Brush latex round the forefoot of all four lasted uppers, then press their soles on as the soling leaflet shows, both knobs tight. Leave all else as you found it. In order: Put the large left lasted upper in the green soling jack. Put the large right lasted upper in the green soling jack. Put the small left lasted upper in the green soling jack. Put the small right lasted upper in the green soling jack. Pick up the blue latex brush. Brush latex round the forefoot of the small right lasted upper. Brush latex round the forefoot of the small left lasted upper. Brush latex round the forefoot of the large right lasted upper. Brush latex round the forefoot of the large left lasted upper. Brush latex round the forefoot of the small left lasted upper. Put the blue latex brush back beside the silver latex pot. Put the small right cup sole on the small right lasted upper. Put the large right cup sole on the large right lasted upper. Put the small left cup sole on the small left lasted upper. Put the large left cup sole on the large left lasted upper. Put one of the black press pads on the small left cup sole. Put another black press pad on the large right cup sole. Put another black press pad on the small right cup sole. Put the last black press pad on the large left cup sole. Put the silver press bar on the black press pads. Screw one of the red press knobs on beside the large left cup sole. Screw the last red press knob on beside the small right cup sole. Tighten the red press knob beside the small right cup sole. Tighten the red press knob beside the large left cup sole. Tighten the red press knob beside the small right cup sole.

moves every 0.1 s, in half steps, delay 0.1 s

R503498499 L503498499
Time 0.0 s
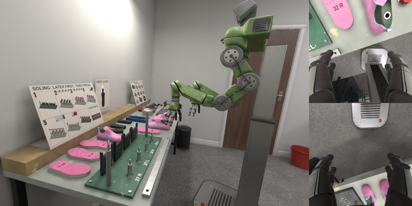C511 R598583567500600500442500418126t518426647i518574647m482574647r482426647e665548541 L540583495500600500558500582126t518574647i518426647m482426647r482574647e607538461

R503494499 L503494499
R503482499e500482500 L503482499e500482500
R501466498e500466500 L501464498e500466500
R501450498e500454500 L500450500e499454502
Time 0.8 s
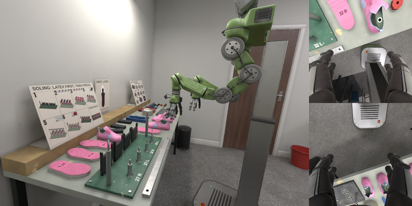C511 R598568567500600500442500418126t518426647i518574647m482574647r482426647e665534541 L540568496500600500558500582126t518574647i518426647m482426647r482574647e607524461

R501458498e500458500 L501456498e500454500
R501468498e503466499 L501468498e503462499
R503484499e503482499 Le503480499
L503496499
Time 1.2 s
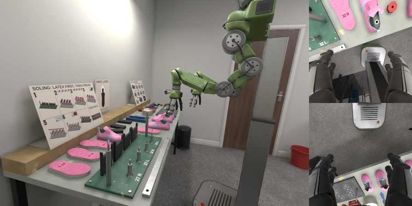C511 R598562567500600500442500418126t518426647i518574647m482574647r482426647e665527541 L540562495500600500558500582126t518574647i518426647m482426647r482574647e607516461

hold
hold
hold
R502500517508494498500t500505500i500495500m500495500r500505500 L500498500500510500500t500494500i500506500m500506500r500494500
R504500539518490496500t500511500i500489500m500489500r500511500 L498496503500522500500t500489500i500511500m500511500r500489500
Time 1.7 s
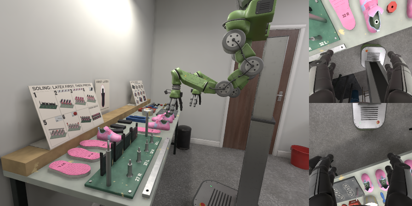C511 R598562567500600500442500418126t518426647i518574647m482574647r482427647e665527541 L540562495500600500558500581126t518574647i518426647m482426647r482574647e607517461

R504498550524486495500t500509500i500493500m500493500r500507500e497492501 L495496504500530500500t500489500i500512500m500512500r500488500
R503496552524486495500t500507502i500489503m500489503r500511503e497488501 L495496504500532500500t500491500i500511500m500511500r500489500
R501494556526484494500t500497500i500500499m500500499r500500499e497490501 L494496506502538501500t500493500i500511500m500511500r500489500e491510504
R502492558529482493500t500500499i500498499m500498499r500502499 L494498506500544500500t500495500i500511500m500511500r500489500
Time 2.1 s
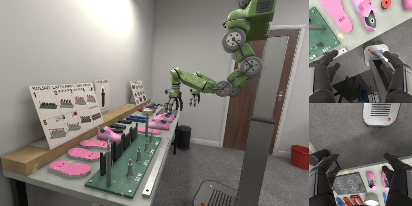C511 R598562578503599516451515414109t518437648i518562648m482562648r482438648e664525541 L539562496500600500574500567103t518560647i518441647m482441647r482559647e605517462

R502486563530480491500 L492494507500552500500t500495500i500504500m500504500r500496500
R500482566533480491500t500503500i500498500m500498500r500502500 L489494508500560500500t500494500i500504500m500504500r500496500
R497476571536478488500t500514502i500480502m500480502r500520502 L488494509500568500500t500496500i500501500m500501500r500499500
R495470575538476485500t500502500i500501500m500501500r500499500 L487492511500576500500t500496501i500514500m500514500r500486500
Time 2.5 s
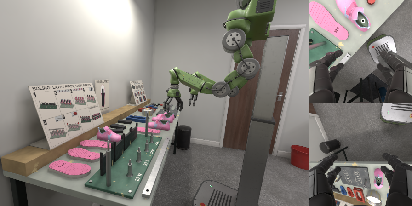C511 R598559592506593537465536414107t518438647i518561647m482561647r482439647e662525542 L537561498500600500594500534088t518553647i518448647m482448647r482552647e602519464

R492460580542474482500i500504499m500504499r500496499 L487492511502584501500t500501500i500501500m500501500r500499500
R488452583546472480500 L485492510502588501500t500498500i500501500m500501500r500499500e483494509
R483442584549468477500 L484490512500592500500t500498499i500496499m500496499r500504499e481488510
R476432585551466474500t500499500 L482488513500598500500e476490514
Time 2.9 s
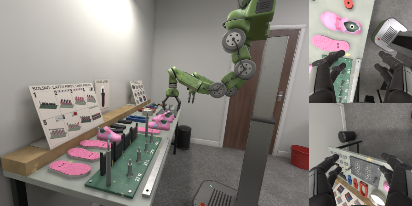C511 R596550610508577563487563424105t518439647i518560647m482560647r482440647e659525543 L533559501500600500597500475082t518551647i518453647m482453647r482547647e598518466

R469422581555464471500 L482488513500600500500i500499500m500499500r500501500e477492512
R460408576558462466500 L482486513502598501500e479490513
R447396567563460462500 L483488514500596500500e480488512
R438390555565458458500 L484488512500594500500e480490512
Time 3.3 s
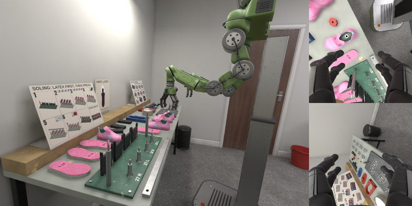C511 R588533627502547588521586454107t518438647i518561647m482561647r482439647e655526545 L529557503500600500557500418082t518549647i518451647m482451647r482549647e594516468

R424384538566456455500 L484488512499588502500e482490513
R414384523569456449500 L485488510502582501500e483492509
R401386502574456445500 L488488509502572501500e485490510
R388392483575456443500 L489490508500566500500e485492510
